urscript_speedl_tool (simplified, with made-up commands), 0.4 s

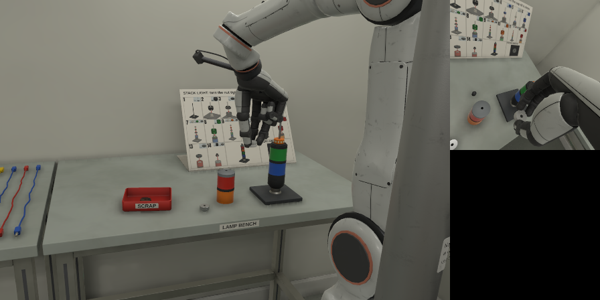R 80 258 1005, -1 100 0, 55 1 83, 18, tips 22 48 176, 34 87 178, 8 86 177, -15 61 80, -31 60 72. Camera 461, 1 28 96, 100 -4 0

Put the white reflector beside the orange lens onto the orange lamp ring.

speedl(in_tool([-0.017, 0.128, -0.181, 0.00, 0.00, 0.00]), a=5)
rq_move(250)
set_thumb([0.000, 0.000, 0.000])
set_index([0.000, 0.000, 0.000])
set_middle([0.000, 0.003, 0.001])
set_ring([0.000, 0.000, 0.000])
set_little([0.000, 0.000, 0.000])
